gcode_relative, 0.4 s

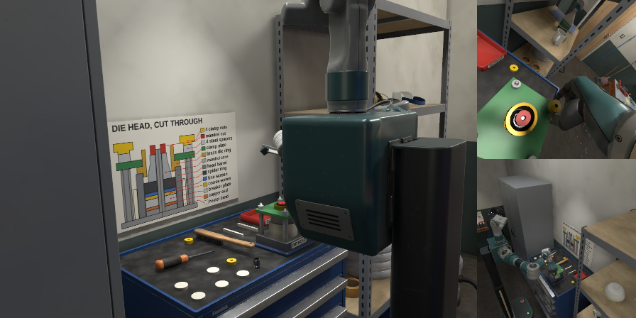R 414 -381 153, 0 0 -100, 0 -100 0, 18, tips 13 25 124, 14 71 125, 6 45 63, -10 43 56, -22 42 51. Base. Camera -296 634 496, 69 -70 -16, -72 -70 -4

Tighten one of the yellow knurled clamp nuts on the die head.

G91 G1 X-0.7 Y-0.2 Z-0.7 A0.4 B0.0 C46.8 S23.4
M100 (thumb) 0.2 -1.3 0.0
M100 (index) 0.0 1.0 0.0
M100 (middle) 0.0 -0.4 8.1
M100 (ring) 0.2 -1.4 5.7
M100 (little) 0.6 -1.5 4.8
